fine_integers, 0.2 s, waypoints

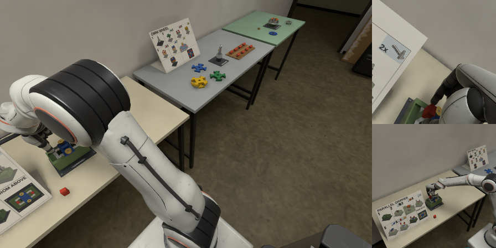R 721 166 137, 2 -2 -100, 100 -3 2, 19, tips 21 38 177, 21 94 178, 10 63 93, -15 59 83, -31 58 75. Base. Camera -5 98 756, 45 -50 -74, -74 -67 0
72092,16596,13706,22318,21739,-32,1876,2139,3837,17661,2135,9416,17774,976,6271,9329,-1458,5911,8301,-3103,5763,7511,0,0,0

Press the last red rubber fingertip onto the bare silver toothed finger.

72078,16579,13724,22320,21739,-35,2119,2150,3631,17657,2118,9585,17773,876,6271,9929,-1458,5811,8701,-3030,5588,8085,-3,2,0
